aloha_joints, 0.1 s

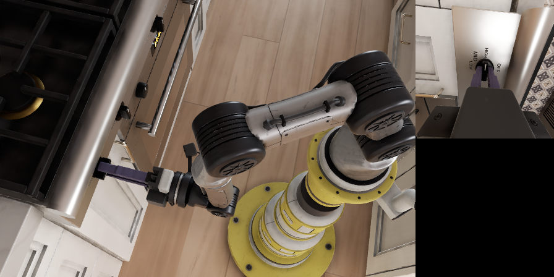R joints 13 29 58 100 33 -96 -87, 434 -229 872, 71 -71 0, 0 0 100, 12. Camera 388 94 1614, -20 -35 -92, -86 50 0
[0.222, 0.509, 1.005, 1.740, 0.568, -1.668, -1.512, 0.15]

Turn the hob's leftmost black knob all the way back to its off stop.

[0.221, 0.497, 1.019, 1.732, 0.568, -1.661, -1.386, 0.00]
